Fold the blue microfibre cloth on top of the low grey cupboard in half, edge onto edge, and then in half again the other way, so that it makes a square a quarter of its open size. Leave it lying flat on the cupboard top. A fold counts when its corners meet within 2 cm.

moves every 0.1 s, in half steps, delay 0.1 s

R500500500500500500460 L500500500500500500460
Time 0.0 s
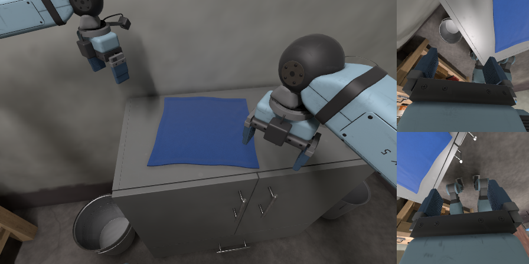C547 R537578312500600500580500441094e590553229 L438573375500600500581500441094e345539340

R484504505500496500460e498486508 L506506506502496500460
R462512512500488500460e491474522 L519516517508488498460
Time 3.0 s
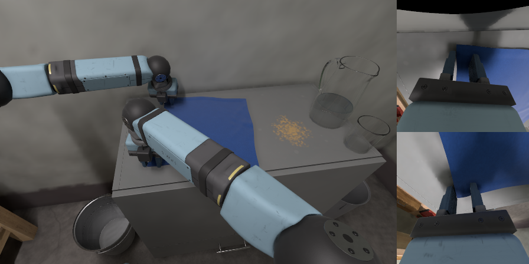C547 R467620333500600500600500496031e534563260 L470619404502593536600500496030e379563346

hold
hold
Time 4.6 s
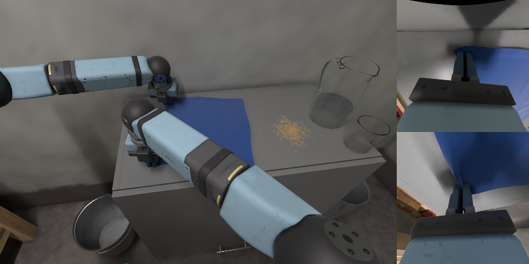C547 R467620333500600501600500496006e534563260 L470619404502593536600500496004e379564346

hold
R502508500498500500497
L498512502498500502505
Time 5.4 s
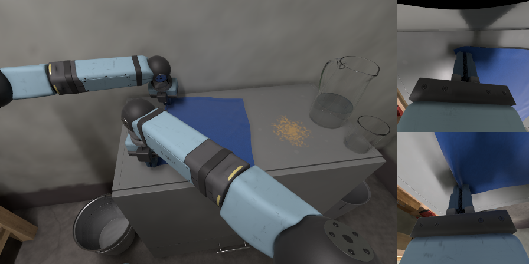C547 R467620333500600500600500497005e534563260 L470619404502593536600500496004e379564346

hold
R506486500 L502492502
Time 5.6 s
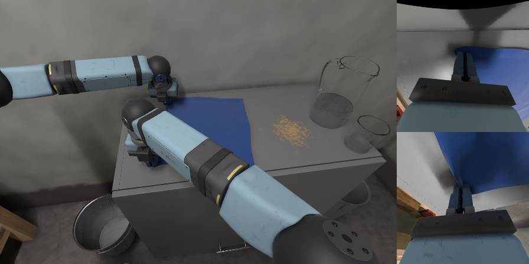C547 R467620333500600500600500497005e534563260 L470619404502593536600500496004e379564346

R512462499 L508470502
R524440501e528480501 L522444499e512476511
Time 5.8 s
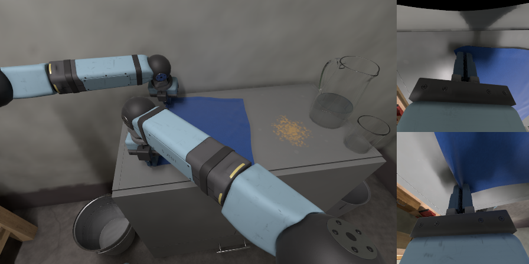C547 R467618333500600500600500497005e535562260 L470617404501593535600500496004e379564346

R534424499 L536424496e523470515
R548420498 L550416498e539470516
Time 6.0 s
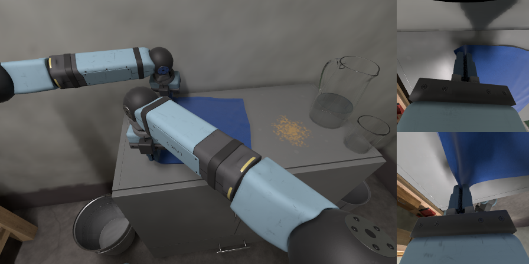C547 R470610333500600500600500497005e538560261 L473610404501593536600500496004e380561347

R558422498 L560422499500500500500
R566428497 L566430499
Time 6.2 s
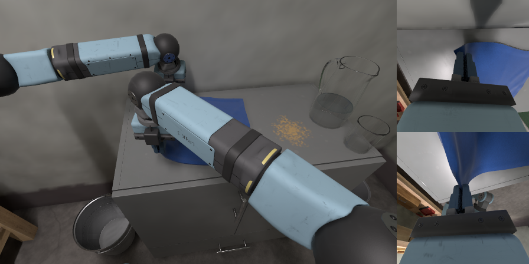C547 R478599333500600500600500497005e546554260 L481599403501593535600500496004e388557350

R570438497 L568436497
R566456497 L564452497
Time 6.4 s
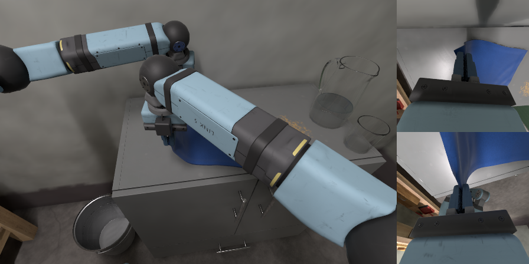C547 R484593333500600500600500497005e550552259 L486593403501594535600500496004e391556350

R560472499 L560472497
R560488499 L562488497
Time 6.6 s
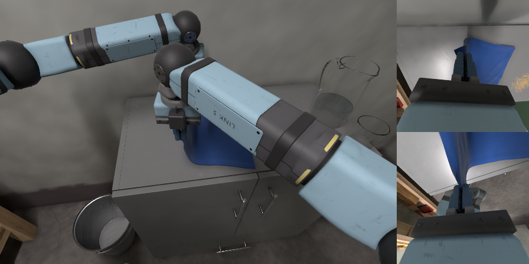C547 R492588332500600500600500497005e558548257 L495588403501594535600500496004e401553351

R566498499 L566498495
R574512499e543510472 L572514495
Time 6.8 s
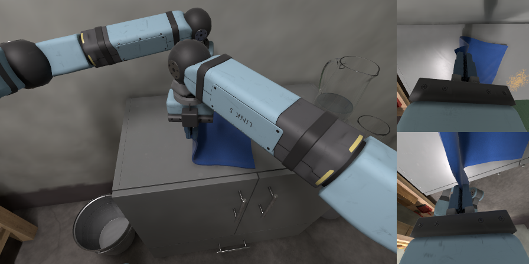C547 R500588332500600500600500497005e562548254 L503588402501594535600500496004e409553351

R578528499 L576528497e578498489
R576540497 L576540497
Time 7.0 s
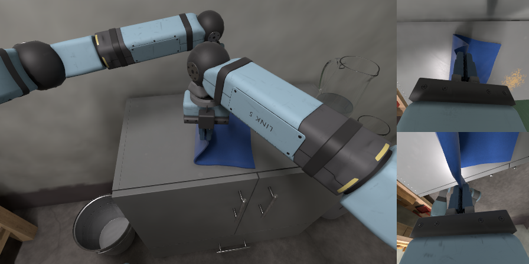C547 R508591332500600500600500497005e567550251 L511591402501594535600500496004e418553349

R570546497 L570544497
R558546498 L558544498
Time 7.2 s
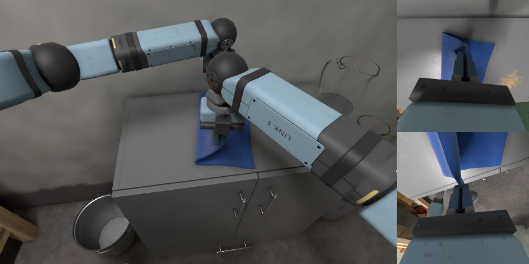C547 R516596332500600500600500497005e571551248 L519596402501594535600501496004e426554347

R544538498 L546538498
R526522499 L524524499
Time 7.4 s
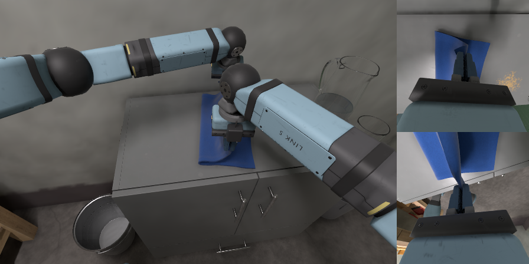C547 R521599332500600500600500497005e572552247 L523599401501594535600501496004e430554345

L508508500
hold
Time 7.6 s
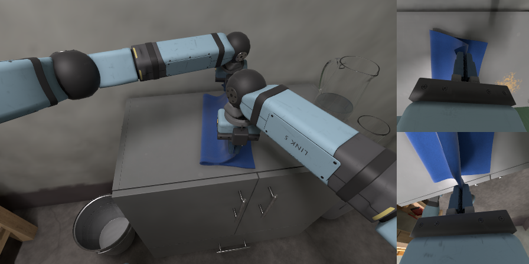C547 R523601332500600500600500497005e573553245 L525601401501593536600500496004e434555344

hold
hold
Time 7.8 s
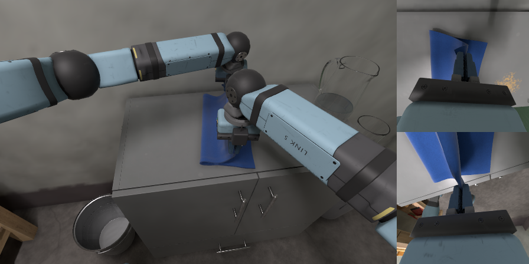C547 R523601332500600500600500497005e573553245 L525601401501593536600500496004e434555344

hold
R502504500 L502504500
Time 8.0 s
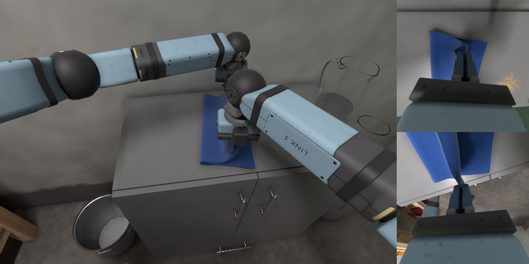C547 R523601332500600500600500497005e573553245 L526601401501593536600500496004e434555344

R520526499 L514528501
R538550500 L530552503
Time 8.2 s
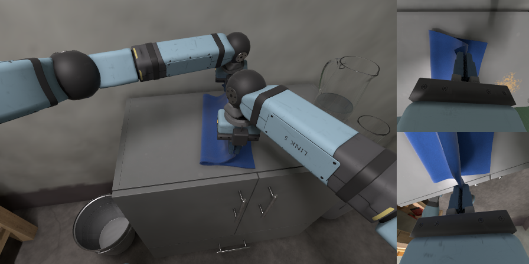C547 R524603331500600500600500497005e574554245 L527603401501594535600500496004e436556343

R544560500 L538558502
R542554500500502500500 L536552502
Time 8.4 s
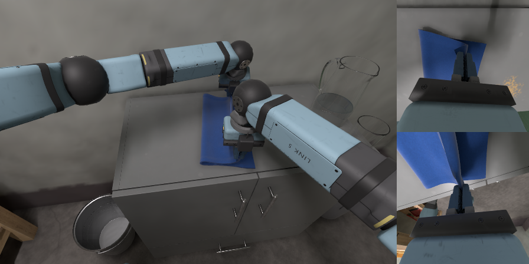C547 R529610332500600499600500497005e575556243 L531610402501594535600500496004e442557339

R532540499 L528540501
R524526499 L522526499
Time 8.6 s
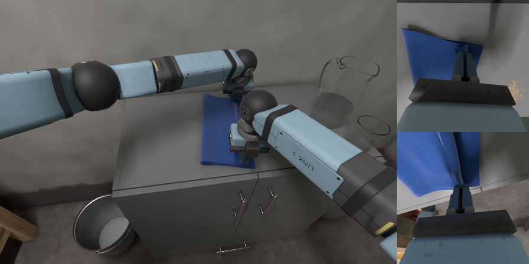C547 R533615331500600499600500496005e575558241 L534615402501594535600500496004e448558336

R512512499 L512512499
R504504500
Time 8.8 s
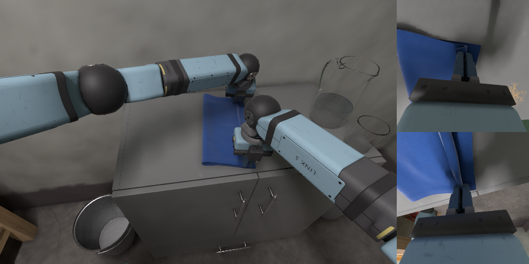C547 R535617331500600500600500496005e576559241 L536616402501594535600500496004e450558334

L498500500
hold
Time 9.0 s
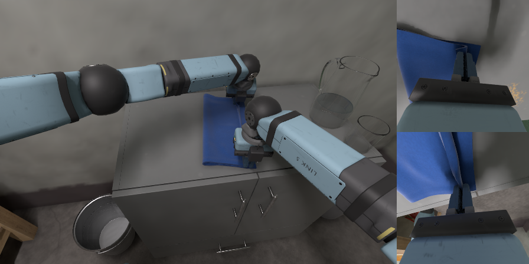C547 R535617331500600500600500496005e576559241 L536616402501593536600500496004e451558334

R500500500500500500532 L500502500500502500532
hold
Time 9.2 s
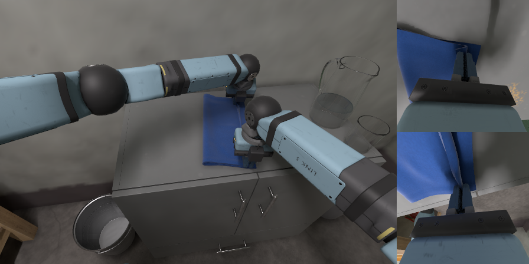C547 R535617331500600500600500496005e576559241 L536616402501593536600500495004e450558334

hold
hold
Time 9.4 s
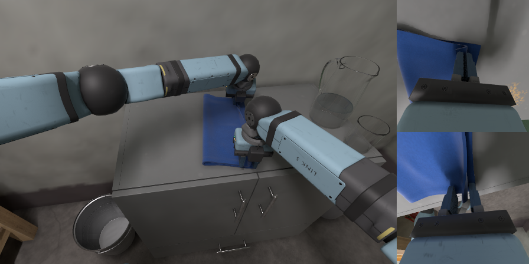C547 R535617331500600500600500496037e576559241 L536616402502593536600500495004e450558334

hold
hold
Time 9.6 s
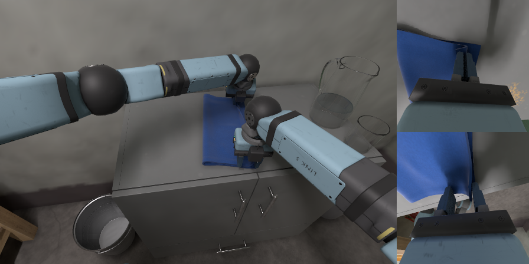C547 R535617331500600500600500496037e576559241 L536616402502593536600500495010e450558334

hold
hold
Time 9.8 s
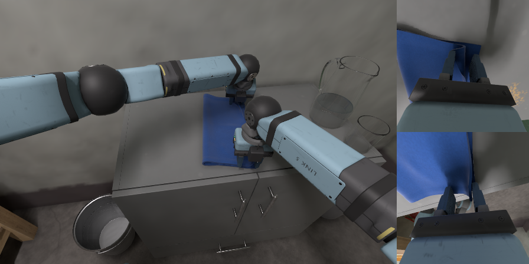C547 R535617331500600500600500496037e576559241 L536616402502593536600500495036e450558334

R500494500 L502496500
R504470500 L504482500
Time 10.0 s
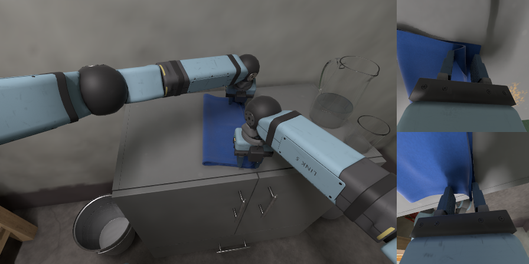C547 R535617331500600500600500496037e576559241 L536616402502593536600500495036e450558334

R512442495e518480493 L506464498500502500500
R521430475 L506450494498514502500
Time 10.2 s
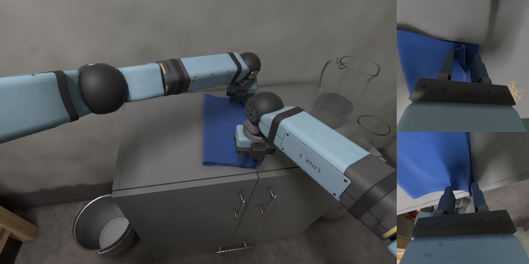C547 R536612331500600500600500496037e576557241 L536614402502593536600500495036e450557334

R532432451 L507448488494530506500
R541442432 L501460468494536508500e467488523
